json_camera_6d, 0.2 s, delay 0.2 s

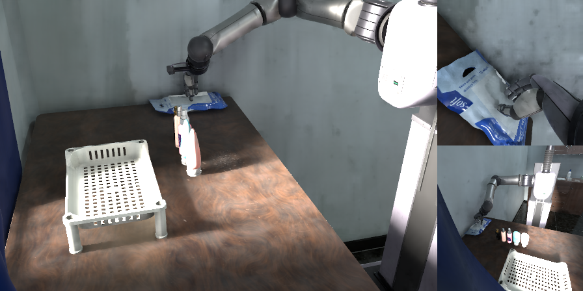R -87 -154 1387, -1 86 50, -25 -49 84, 20, tips 12 23 104, 18 56 105, 4 56 105, -10 57 102. Camera 1325, 0 -89 -46
{"arm": {"position": [-0.087, -0.154, 1.387], "rotation": [-0.968, 0.116, -0.222, -0.250, -0.488, 0.836], "gripper": 0.020, "thumb": [0.012, 0.023, 0.104], "index": [0.018, 0.056, 0.105], "middle": [0.004, 0.056, 0.105], "ring": [-0.010, 0.057, 0.102]}}

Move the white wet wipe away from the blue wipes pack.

{"arm": {"position": [-0.085, -0.151, 1.381], "rotation": [-0.968, 0.116, -0.222, -0.250, -0.490, 0.835], "gripper": 0.029, "thumb": [0.012, 0.019, 0.104], "index": [0.018, 0.061, 0.105], "middle": [0.004, 0.061, 0.105], "ring": [-0.010, 0.061, 0.102]}}
